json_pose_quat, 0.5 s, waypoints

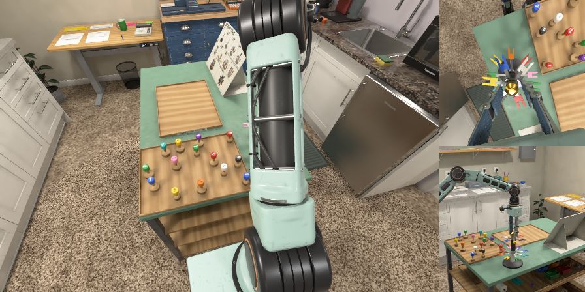R 558 -259 231, 0 0 -100, 7 100 0, 47. Base. Head -15 50. Camera -5 115 703, 62 -17 -77, -26 -97 0
{"arm": {"position": [0.558, -0.259, 0.231], "rotation": [0.001, 0.035, 0.999, 0.002], "gripper": 0.047}, "base": [0.000, 0.000, 0.000], "head": [-0.261, 0.872]}

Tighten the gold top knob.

{"arm": {"position": [0.557, -0.258, 0.231], "rotation": [0.000, -0.271, 0.963, 0.002]}, "head": [-0.260, 0.871]}
